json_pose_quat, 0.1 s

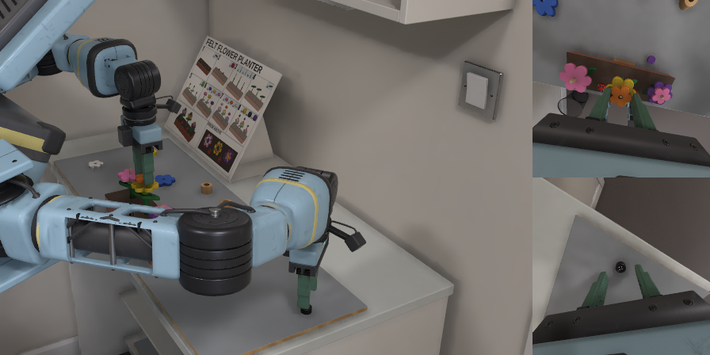R 515 -434 52, 0 0 -100, -84 -55 0, 48. L 447 0 145, 0 0 -100, -16 -99 0, 37. Base. Camera -214 -1161 784, 59 68 -44, 76 -65 1
{"right": {"position": [0.515, -0.434, 0.052], "rotation": [0.002, 0.880, -0.476, -0.001], "gripper": 0.048}, "left": {"position": [0.447, 0.000, 0.145], "rotation": [0.001, 0.997, -0.082, -0.001], "gripper": 0.037}, "base": [0.000, 0.000, 0.000]}

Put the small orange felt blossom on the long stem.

{"left": {"position": [0.448, 0.000, 0.141], "gripper": 0.032}}
